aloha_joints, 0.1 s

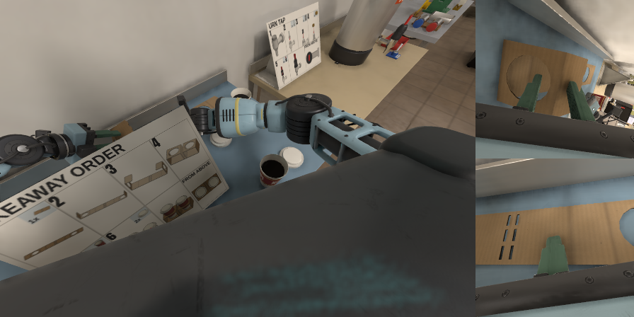R joints 92 9 -96 65 -143 34 52, 669 51 18, 64 41 -65, 54 -84 0, 0. L joints 105 58 -103 91 -69 24 45, 612 264 92, 51 -56 -65, 26 -62 74, 40. Torso joints 445. Base. Head -19 59. Camera 154 -23 522, 49 -17 -86, -33 -94 0
[1.837, 1.014, -1.805, 1.592, -1.209, 0.422, 0.786, 0.37, 1.608, 0.151, -1.673, 1.138, -2.500, 0.589, 0.906, 0.00, 0.445, 0.000, 0.000, 0.000, -0.339, 1.028]

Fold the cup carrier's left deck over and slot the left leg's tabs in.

[1.827, 0.962, -1.823, 1.565, -1.241, 0.389, 0.827, 0.37, 1.604, 0.141, -1.685, 1.115, -2.475, 0.587, 0.889, 0.00, 0.444, 0.000, 0.000, 0.000, -0.338, 1.028]
